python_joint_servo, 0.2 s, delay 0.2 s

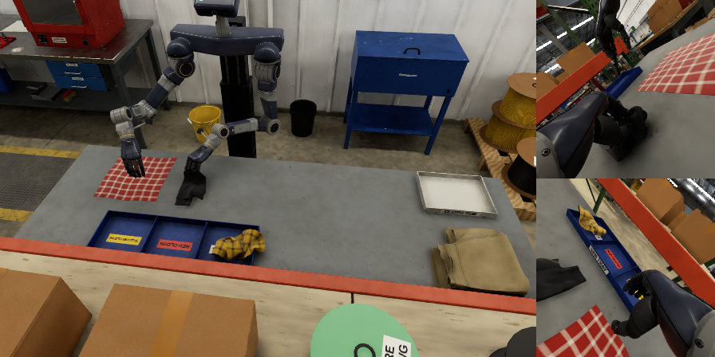R joints 48 53 -48 83 58 -76 -20, 595 -263 164, 12 7 -99, 86 50 14, 60, tips 15 9 124, 21 84 126, 4 84 125, -12 85 122, -27 87 109. L joints -12 6 -32 98 -16 -42 22, 458 -98 41, 37 -23 -90, -78 45 -43, 2, tips 18 -44 122, 21 -62 126, 3 -60 125, -12 -56 122, -28 -57 109. Torso joints 593. Base. Camera 1600 467 1183, -70 -12 -70, -16 99 -2
right.servo_j([0.842, 0.927, -0.830, 1.453, 1.012, -1.318, -0.357])
right.gripper.move(0.060)
right.move_thumb(0.015, 0.009, 0.124)
right.move_index(0.021, 0.084, 0.126)
right.move_middle(0.004, 0.084, 0.125)
right.move_ring(-0.012, 0.085, 0.122)
right.move_little(-0.027, 0.087, 0.109)
left.servo_j([-0.210, 0.100, -0.564, 1.710, -0.279, -0.738, 0.378])
left.gripper.move(0.002)
left.move_thumb(0.018, -0.044, 0.122)
left.move_index(0.021, -0.062, 0.126)
left.move_middle(0.003, -0.060, 0.125)
left.move_ring(-0.012, -0.056, 0.122)
left.move_little(-0.028, -0.057, 0.109)
torso.move(0.593)
base.move(0.000, 0.000, 0.000)

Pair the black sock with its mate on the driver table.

right.gripper.move(0.061)
right.move_middle(0.004, 0.085, 0.125)
right.move_ring(-0.012, 0.086, 0.122)
left.servo_j([-0.225, 0.062, -0.570, 1.711, -0.354, -0.713, 0.426])
left.gripper.move(0.000)
left.move_thumb(0.021, -0.075, 0.103)
left.move_index(0.020, -0.037, 0.115)
left.move_middle(0.004, -0.048, 0.120)
left.move_ring(-0.012, -0.054, 0.121)
left.move_little(-0.028, -0.056, 0.109)
